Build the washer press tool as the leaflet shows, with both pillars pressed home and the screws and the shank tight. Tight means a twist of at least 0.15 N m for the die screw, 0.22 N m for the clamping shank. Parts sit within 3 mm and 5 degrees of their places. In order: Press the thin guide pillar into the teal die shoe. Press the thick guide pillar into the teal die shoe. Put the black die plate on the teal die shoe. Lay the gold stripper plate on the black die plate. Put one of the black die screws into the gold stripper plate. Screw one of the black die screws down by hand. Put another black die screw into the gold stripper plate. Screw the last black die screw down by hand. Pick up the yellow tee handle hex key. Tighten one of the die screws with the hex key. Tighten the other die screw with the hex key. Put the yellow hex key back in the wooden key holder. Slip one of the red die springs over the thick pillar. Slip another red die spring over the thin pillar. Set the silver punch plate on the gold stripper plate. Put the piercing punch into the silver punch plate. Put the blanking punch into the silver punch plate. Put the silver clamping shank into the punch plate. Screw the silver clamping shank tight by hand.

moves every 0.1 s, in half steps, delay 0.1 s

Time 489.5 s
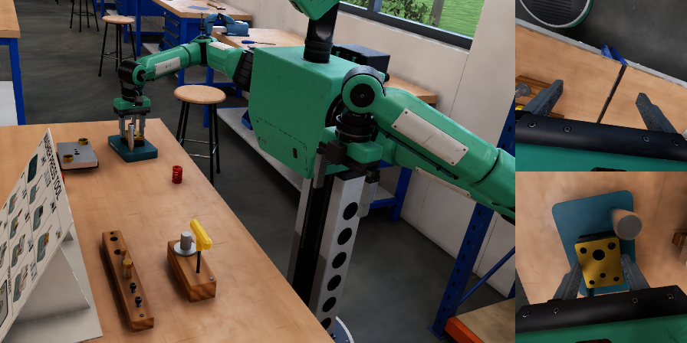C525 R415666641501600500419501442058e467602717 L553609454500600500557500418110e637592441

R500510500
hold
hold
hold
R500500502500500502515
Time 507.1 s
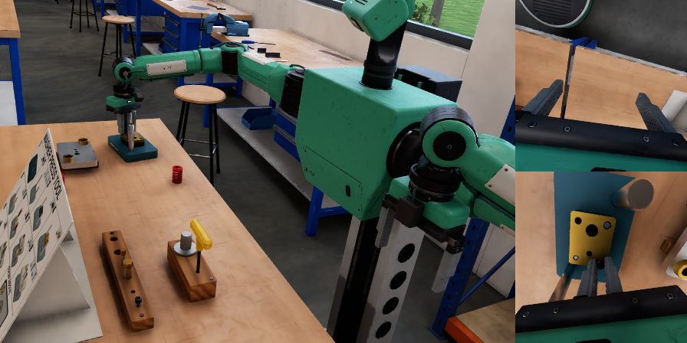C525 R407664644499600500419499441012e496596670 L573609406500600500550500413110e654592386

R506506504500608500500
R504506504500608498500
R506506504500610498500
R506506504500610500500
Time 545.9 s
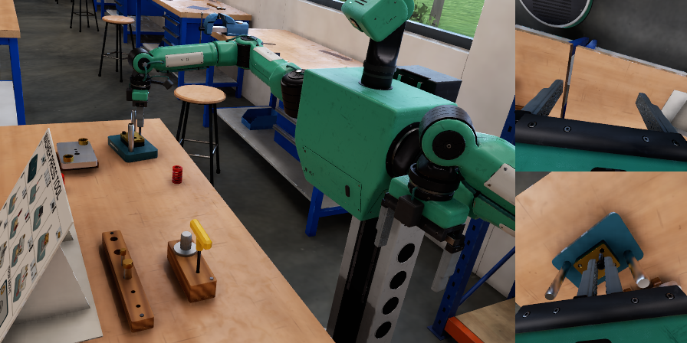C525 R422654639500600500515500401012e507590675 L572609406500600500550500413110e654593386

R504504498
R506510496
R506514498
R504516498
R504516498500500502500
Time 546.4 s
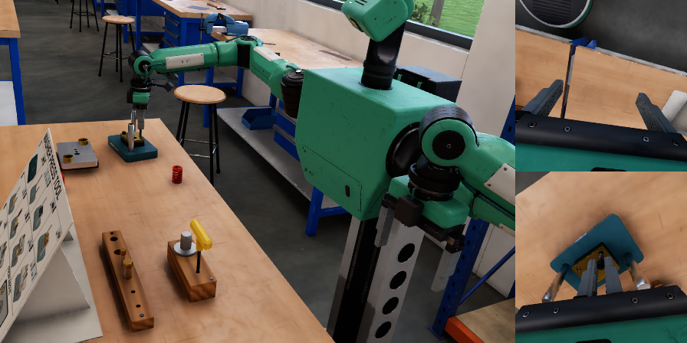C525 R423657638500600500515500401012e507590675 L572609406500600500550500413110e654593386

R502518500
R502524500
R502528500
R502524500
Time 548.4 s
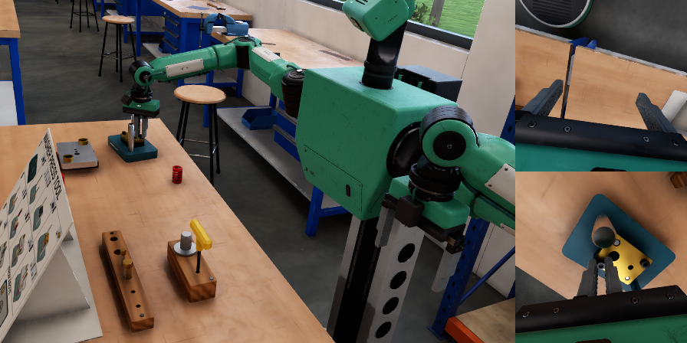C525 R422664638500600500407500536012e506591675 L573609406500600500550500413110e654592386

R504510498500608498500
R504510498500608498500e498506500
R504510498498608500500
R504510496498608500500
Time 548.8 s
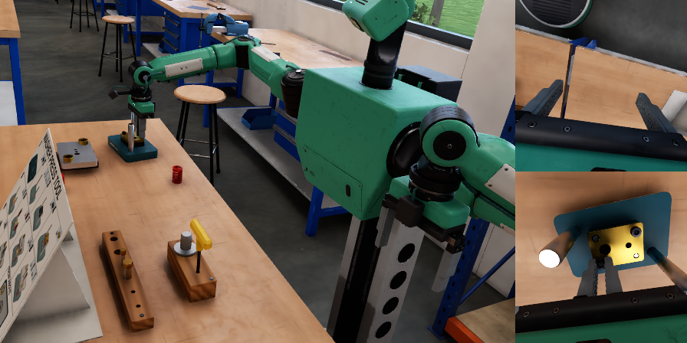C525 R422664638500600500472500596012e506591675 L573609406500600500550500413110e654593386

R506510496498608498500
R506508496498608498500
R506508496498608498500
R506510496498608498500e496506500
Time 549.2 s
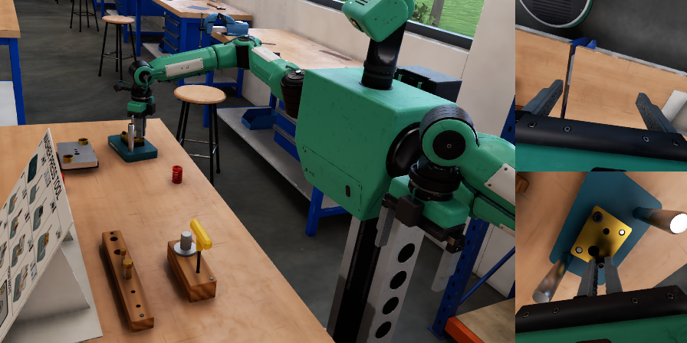C525 R422664638499600500542500591012e506590675 L572609406500600500550500413110e654593386

R504510496498608498500e496508500
R504508496498610498500e496504498
R504508496498608498500
R504508496498608498500
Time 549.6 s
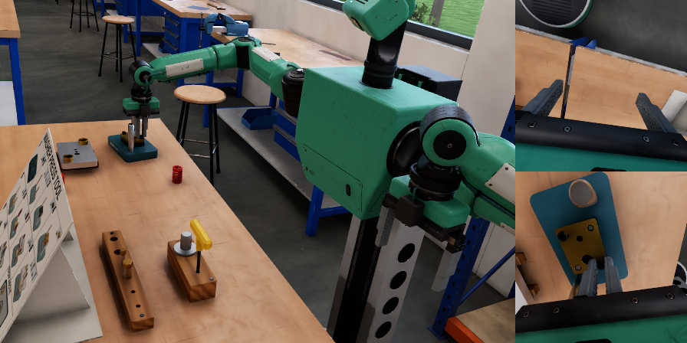C525 R422664638500600500598500522012e506591675 L573609406500600500550500413110e654593386

R504508496498608500500
R504508496498610500500
R504508496498608498500
R504508496498600498500e498506500
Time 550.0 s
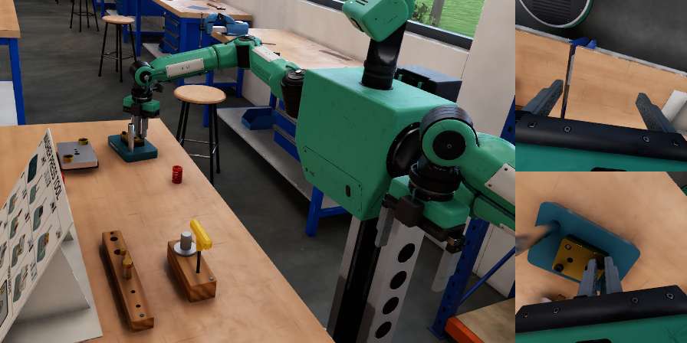C525 R422664638499600500587501452012e506590675 L573609406500600500550500413110e654592386

R504508496498562498500
R504508496498522500500
hold
hold
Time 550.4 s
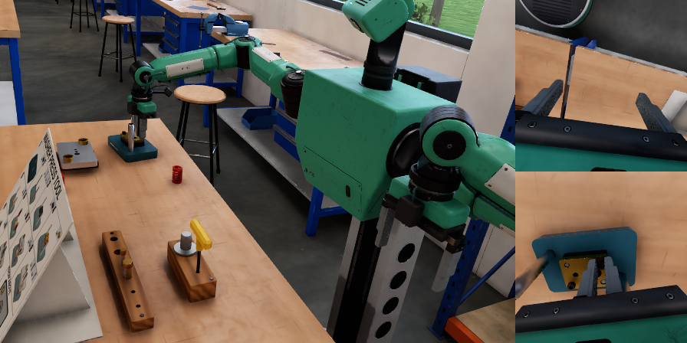C525 R423664638499600500563501423012e507591675 L573609406500600500550500413110e654593386

R504508496500500498515
R504508496500500498511
hold
hold
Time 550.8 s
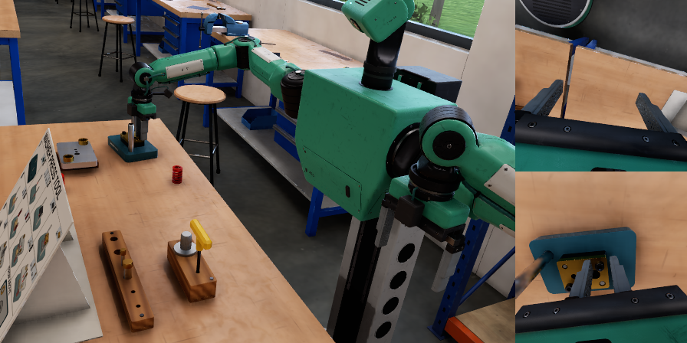C525 R423665638500600500563500423023e506591675 L572609406500600500550500414110e654593386

R502496500498494500500
R502496500498458500500
R502498500500418500500
R502498500500400500500
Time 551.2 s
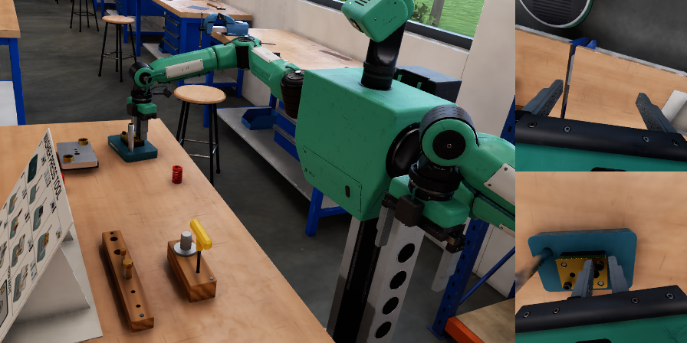C525 R423665638500600499579500439023e506591675 L572608406500600500550500413110e654593386

R502496500500400500500
R502498500500400502500
R502498500500398502500e500506502
R502496500500398500500
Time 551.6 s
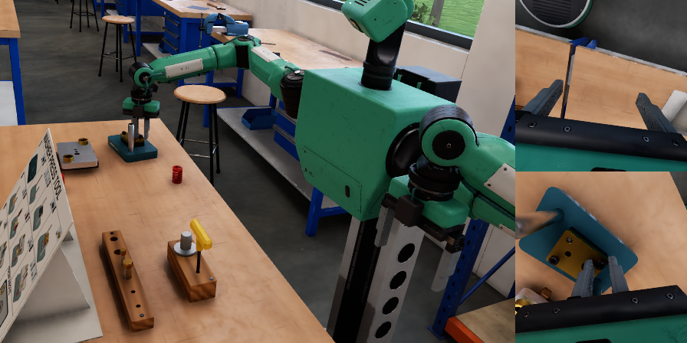C525 R423665638500600499599500511023e506591675 L572609406500600500550500413110e654592386

R502498500500398500500
R504500500500398500500
R502498500500398500500
R502496500500398500500
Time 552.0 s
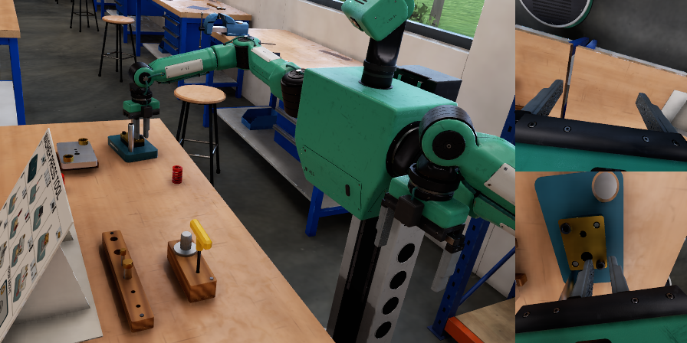C525 R423665638501600500554500584023e506590675 L572609406500600500550500413110e655592386

R500496500500398502500
R502496500500398502500e498506500
R502498500500398500500e500508500
R502498500500398500500e500504500
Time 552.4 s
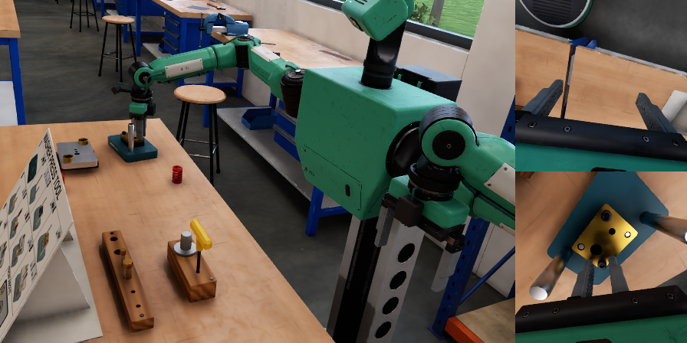C525 R423664638500600500479500598023e506591675 L572609406500600500550500413110e654593386

R504498500500398500500
R502498500500398500500
R502498500500400500500
R502498500498398500500
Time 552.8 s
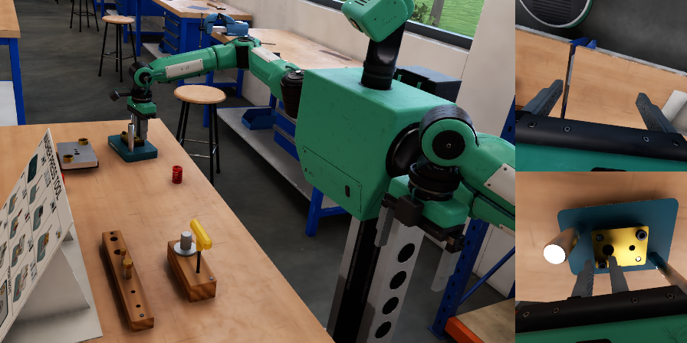C525 R423665638500600501423500563023e506591675 L572609406500600500550500413110e654593386

R502498500498398500500
R502498500500398500500
R500496500500398500500e500506502
R500496500500398500500e500508500
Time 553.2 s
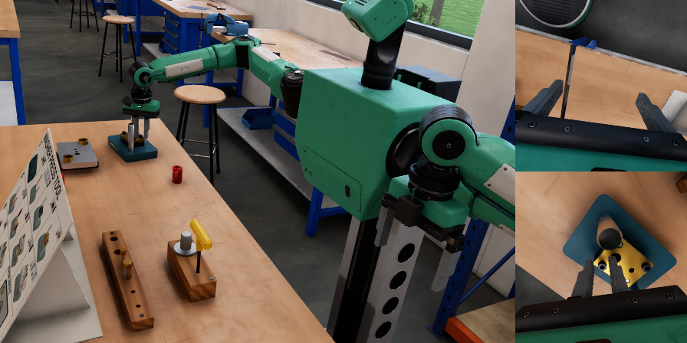C525 R423664638500600500402500481023e506591675 L572609406500600500550500413110e654592386

R502496500500398500500e500502500
R504498500500398500500e500502500
R502498500500398500500
R502498500500398500500
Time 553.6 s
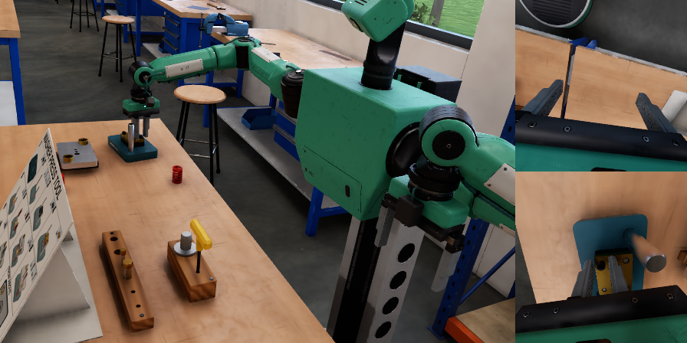C525 R423664638500600500444500417023e506591675 L572609406500600500550500413110e654593386

R502498500500398500500
R502496500500398500500
R502496500500406500500
R502498500500442500500
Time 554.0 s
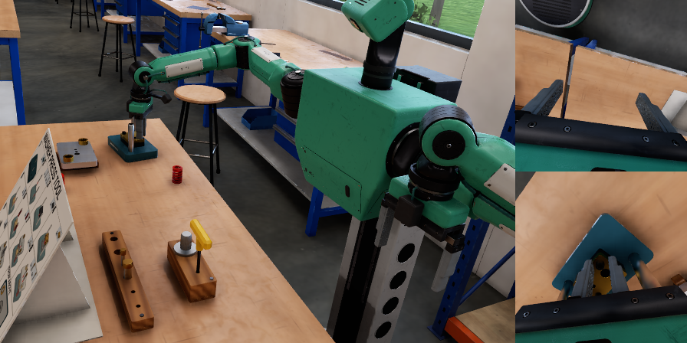C525 R423664638500600500516500401023e506590675 L572609406500600500550500413110e654593386

R502498500500480500500
R502498500
R502498500500500500477
hold
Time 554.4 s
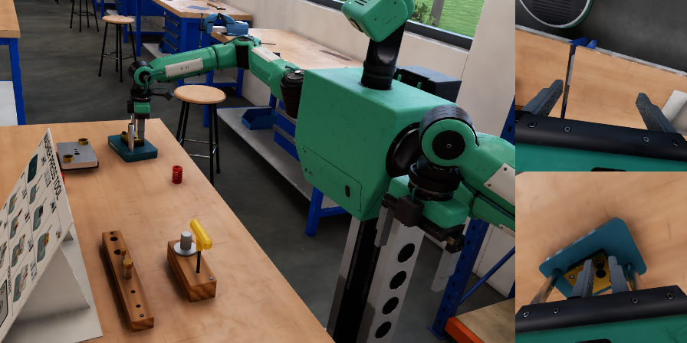C525 R423664638500600500525500403023e506590675 L572609406500600500550500413110e654593386

hold
hold
hold
hold
R504498498500544502500
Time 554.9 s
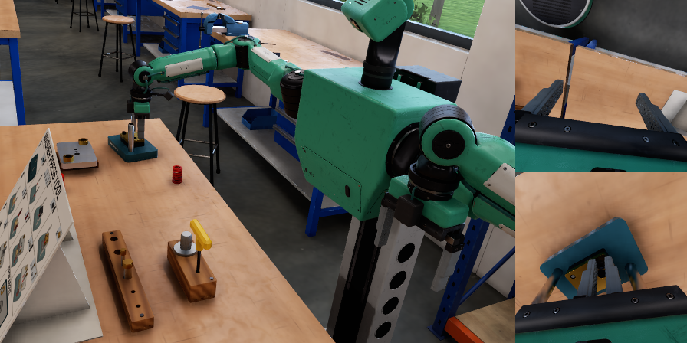C525 R423664638500600500525500403012e506590675 L572609406500600500550500413110e654593386

R504498498500588502500e502506502
R504498496500602500500
R504498496498602500500
R504498496498604500500
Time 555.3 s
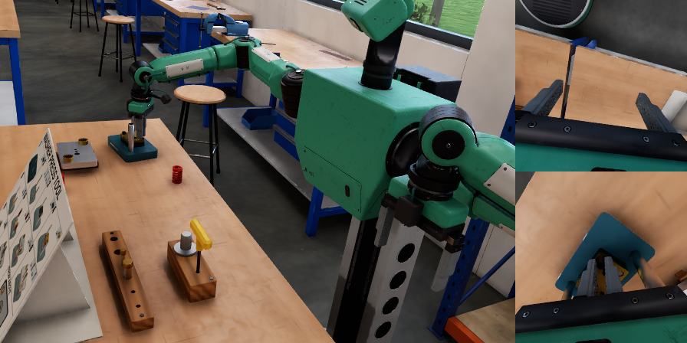C525 R423664638499600500456500410012e506591675 L572608406500600500550500413110e654592386

R504498496500604500500
R504498496500602500500
R504498496498602500500e498506500
R504498496498604500500
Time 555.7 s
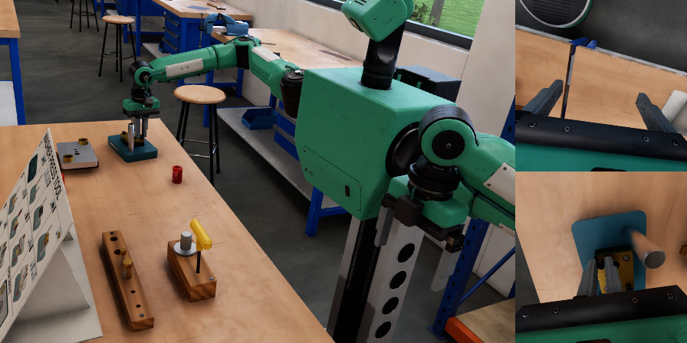C525 R423664638500600501406500467012e506591675 L572609406500600500550500413110e654593386

R504500496498604500500
R504500496500604500500
R504500496500602500500
R504498496500602500500
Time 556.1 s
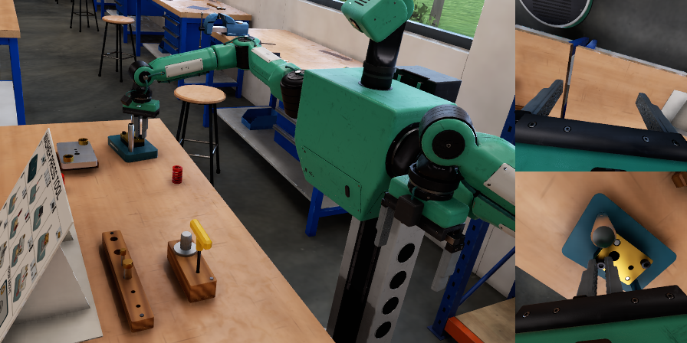C525 R423664638500600501406500534012e506590675 L572609406500600500550500413110e654593386

R504498496498602500500e500504502
R504498496498604500500e500506500
R504498496500604500500e498502500
R504500496500604500500e498502500
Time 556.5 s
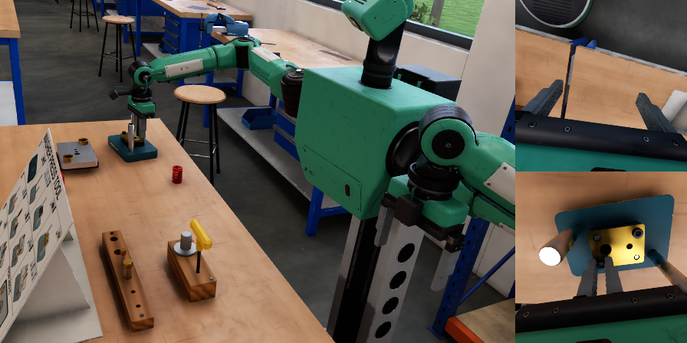C525 R422664638500600500457500590012e506591675 L572609406500600500550500413110e655592386

R504500496500604500500
R504498496500604500500
R504498496498602500500
R504498496498602500500
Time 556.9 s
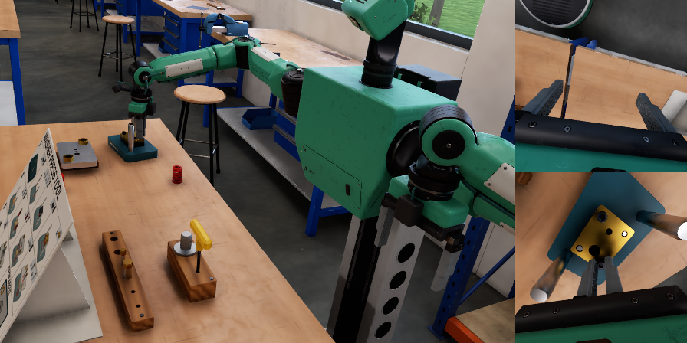C525 R422664638500600500542500591012e506591675 L572609406500600500550500413110e655592386

R504498496500604500500
R504498496500604500500e498506500
R504498496498604500500
R504498496498602500500
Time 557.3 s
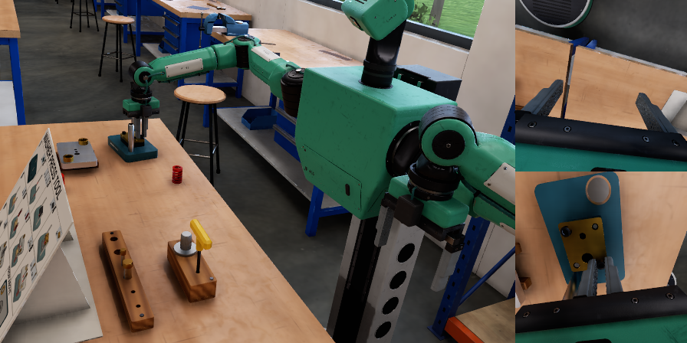C525 R422664638500600500594500535012e506591675 L572609406500600500550500413110e655592386

R504498496500604500500
R504498498500604500500
R504498498498602500500
R504498498498604500500e500504500
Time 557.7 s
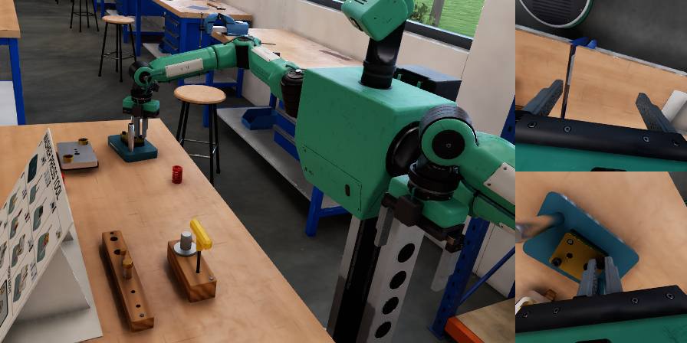C525 R422664638500600500595500468012e506590675 L572609406500600500550500413110e655592386

R504498498500596500500e498506500
R504498498500560500500
hold
hold
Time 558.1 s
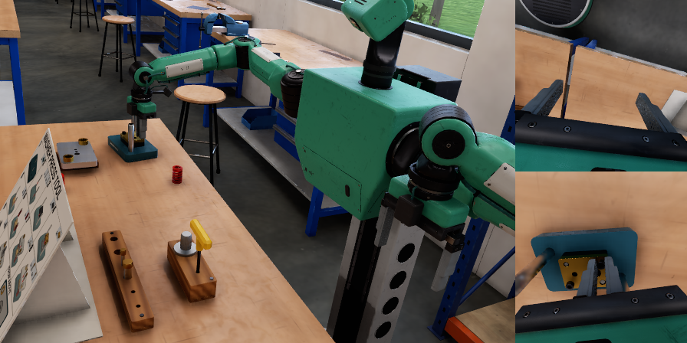C525 R422664638500600500563500423012e506591675 L572608406500600500550500413110e655592386

hold
R504498498498500500515
R504498498498500500510
R502498498500500500500
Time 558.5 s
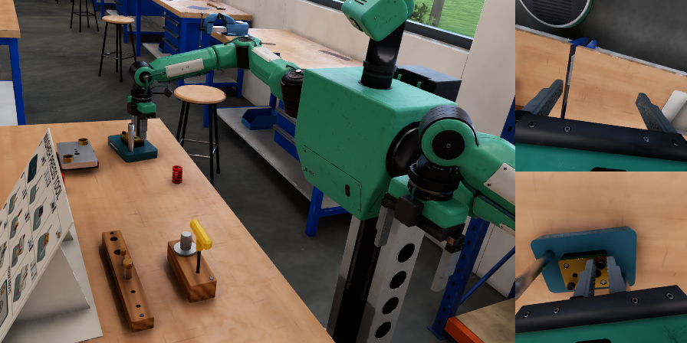C525 R423664638500600499563500423027e507591675 L572609406500600500550500413110e654592386

hold
R502498500500478500500
R502498500500436500500
R502498500500408500500
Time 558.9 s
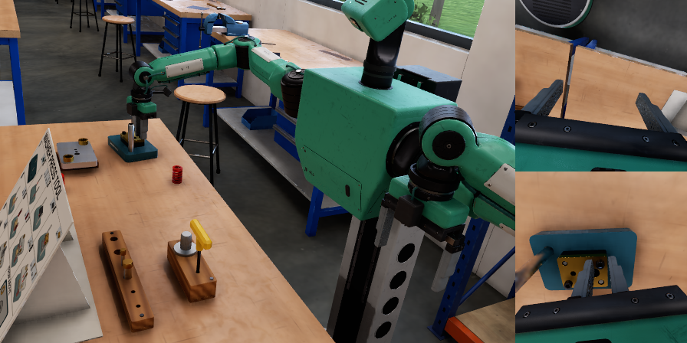C525 R423664638500600500579500439022e506591675 L572609406500600500550500413110e654592386

R502498500500400500500
R502498500500398500500
R502498498500398500500e500506502
R502498498500398500500
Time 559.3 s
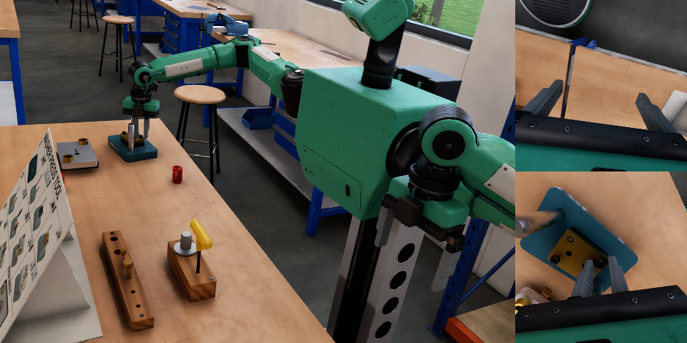C525 R423664638501600500599499512022e506591675 L572609406500600500550500413110e655592386

R502498500500398502500
R504500500500400500500
R504498500500398500500
R502498500500398500500
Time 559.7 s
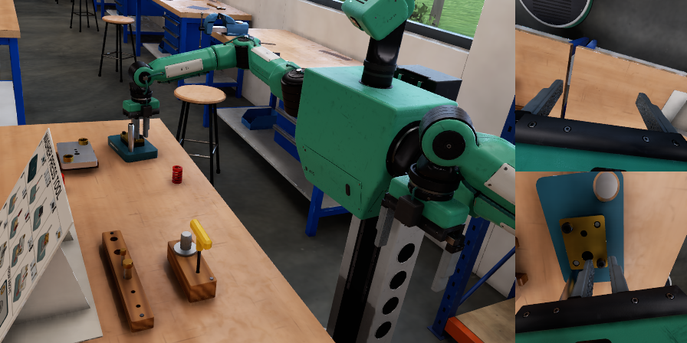C525 R423664638501600500554500584022e506590675 L572609406500600500550500413110e655592386

R502498500500398500500e500506500
R502498500498398500500
R502496500498398500500
R500496500500398502500
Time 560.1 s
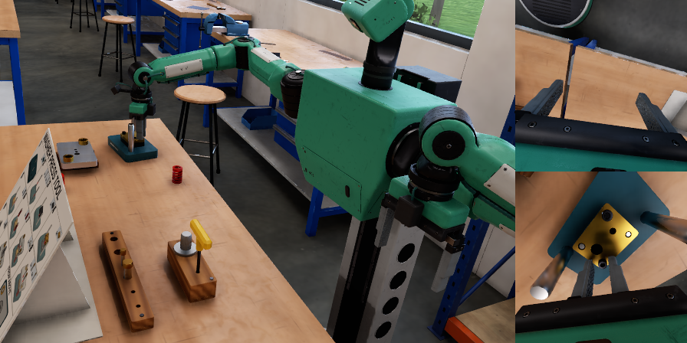C525 R423664638501600500489500599022e506591675 L572609406500600500550500413110e654593386

R500498500500398502500
R502498500500400500500
R502498500500400500500
R502500500500398500500e500506502
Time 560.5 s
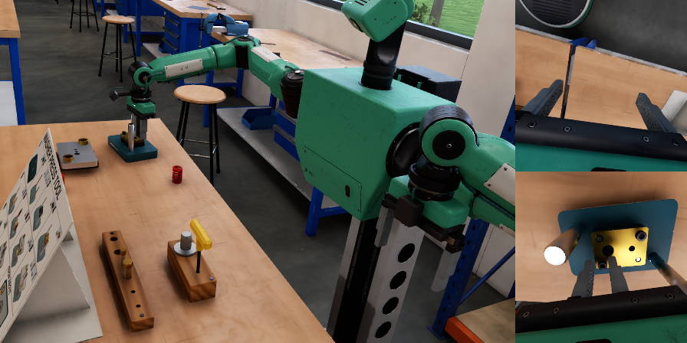C525 R423664637500600500423500563022e506590675 L572609406500600500550500413110e654593386

R504500500500398500500e502508502
R502498500500398500500
R504498502500398500500
R502496500500398500500
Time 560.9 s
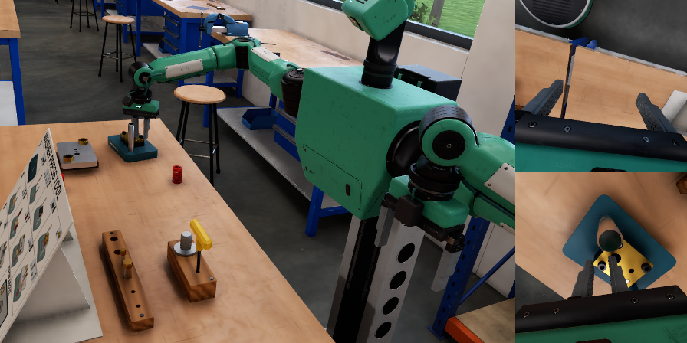C525 R423665638500600500400500490022e506591675 L572609406500600500550500413110e655592386

R502498500500398500500
R502498500500398500500
R502498500498400500500
R502498500498398500500e500506500
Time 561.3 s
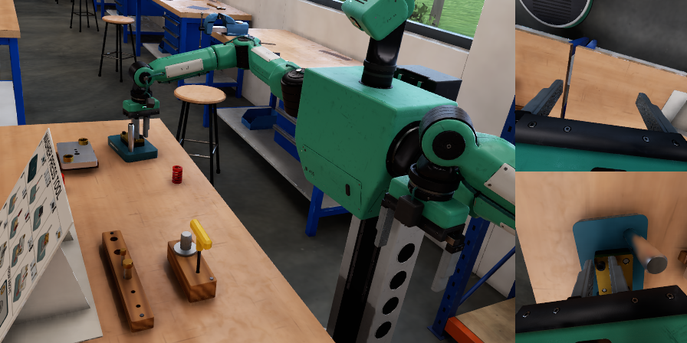C525 R423664638500600500444500417022e506590675 L572609406500600500550500413110e655592386

R502498500500398500500e500508500
R502498500500398500500
R502498498500398500500
R502498498500422500500
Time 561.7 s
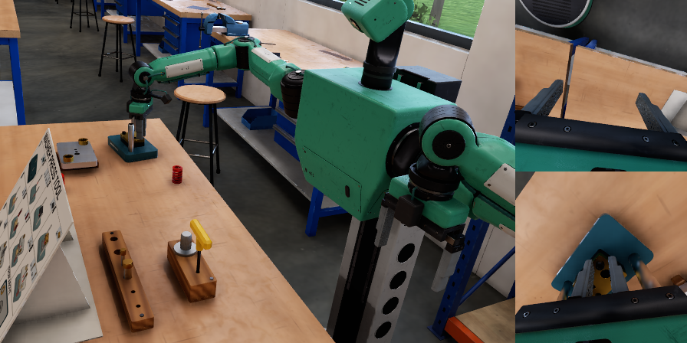C525 R423665638500600500509500400022e506591675 L572609406500600500550500413110e654593386

R502496500500462500500
R502498500
hold
R502498500500502502478
